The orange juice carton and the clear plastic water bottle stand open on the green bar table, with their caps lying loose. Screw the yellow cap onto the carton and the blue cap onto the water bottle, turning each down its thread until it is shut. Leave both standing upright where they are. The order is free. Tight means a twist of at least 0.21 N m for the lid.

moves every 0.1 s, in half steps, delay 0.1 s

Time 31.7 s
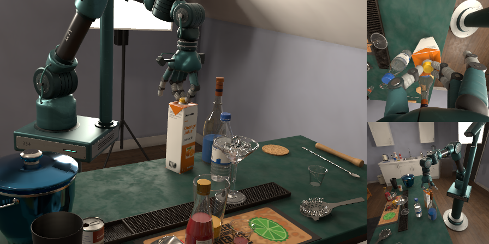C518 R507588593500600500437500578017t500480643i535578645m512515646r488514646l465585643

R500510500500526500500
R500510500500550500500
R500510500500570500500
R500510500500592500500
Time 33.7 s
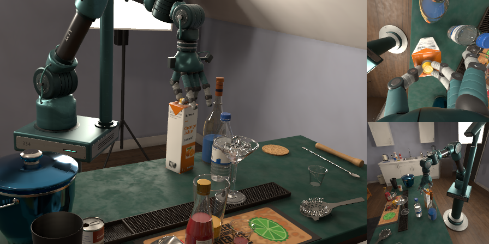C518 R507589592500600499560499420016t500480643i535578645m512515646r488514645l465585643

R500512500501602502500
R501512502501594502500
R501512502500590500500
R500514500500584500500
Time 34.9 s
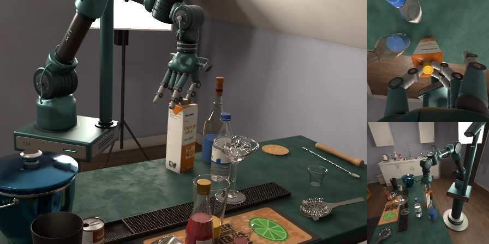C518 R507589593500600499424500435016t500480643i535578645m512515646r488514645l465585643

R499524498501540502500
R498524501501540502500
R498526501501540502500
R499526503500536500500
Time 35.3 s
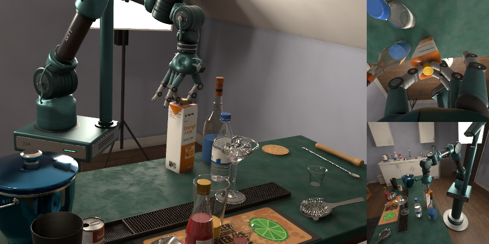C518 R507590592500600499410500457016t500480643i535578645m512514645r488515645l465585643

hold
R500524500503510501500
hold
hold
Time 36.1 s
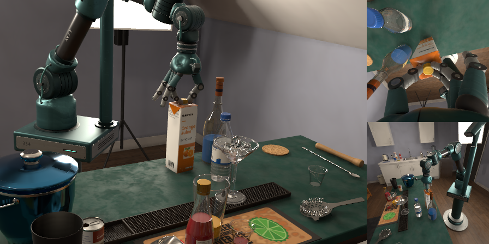C518 R507589593500600500405500468017t500480643i535577645m512514645r488516645l465585643

R500482500500500500500m500500499r500500499
R500464500t500500499m500500499r500500499l500499500
R500450500t500499500i500503499m500502500r500502500l500501499
R500454500t500494500i500508496m500508501r500507501l500505497
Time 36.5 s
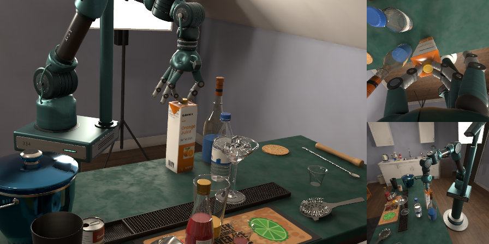C518 R507586593500600500406500467020t500478643i535579645m512515645r488517645l465585643

R500470500t500490501i500513492m500513502r500511502l500511493
R500488500i500513492r500510501l500512492
Ri500513491m500508501
Ri500511492r500504500l500505496
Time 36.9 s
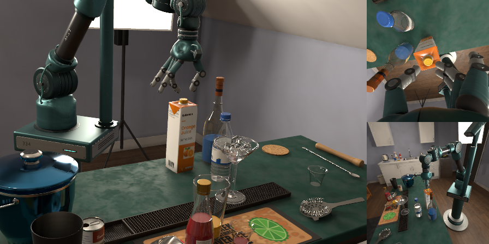C518 R507580593500600500406500467036t500472644i535590639m512526646r488526646l465594637

Ri500508494l500504497
R499490498t500496500i500505496m500503500r500503500l500504497
R496474498t500493500m500506500r500506500l500504496
R481462493t500490500m500509500r500509500l500504496
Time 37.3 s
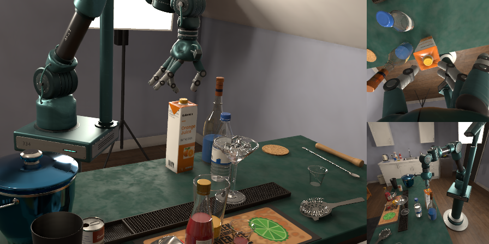C518 R507579593500600500406500467043t500469644i535601631m512530647r488530646l465599633

R457460485t500488500i500501499m500511500r500511500
R433466477m500509500
R420474473t500493500
R419480471
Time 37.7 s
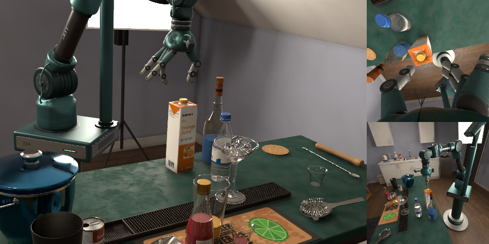C518 R498571589500600500406500467065t500458644i535602629m512541647r488541646l465602629

R422482472
R431484475r500501500
R448488482
R466492489
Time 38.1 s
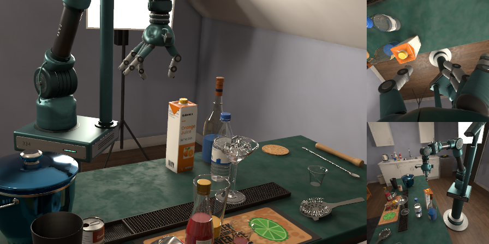C518 R484568585501600500406501467069t500456644i535603629m512543647r488542646l465602629

hold
hold
hold
hold
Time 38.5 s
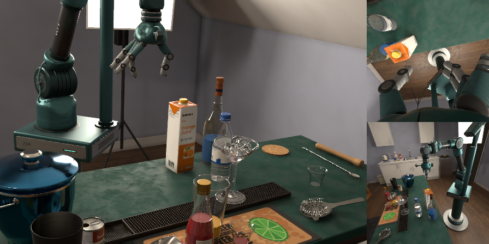C518 R480567583500600500406500467069t500455644i535603629m512543647r488543646l465602629

hold
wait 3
R499500498
hold
hold
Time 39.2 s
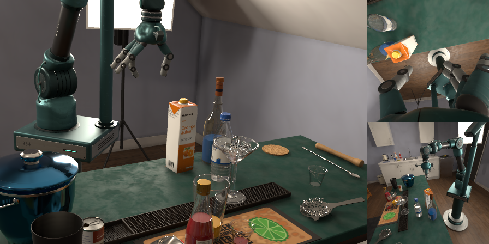C518 R480567583500600500406500467069t500455644i535603629m512543647r488543646l465602629

hold
hold
hold
hold
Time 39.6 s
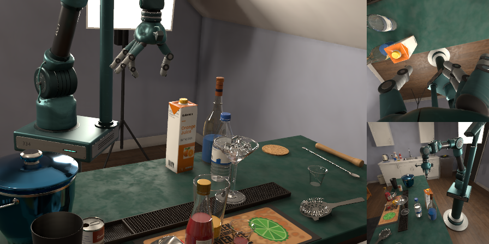C518 R480567583500600500406500467069t500455644i535603629m512543647r488543646l465602629

done
